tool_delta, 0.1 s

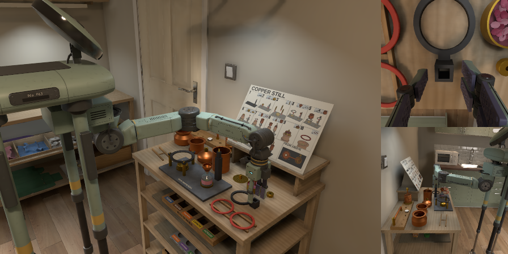R 253 664 910, 0 100 0, 79 0 62, 48. Base. Camera 715, 0 38 93, 100 0 0

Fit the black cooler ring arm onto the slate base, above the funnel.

R500500518
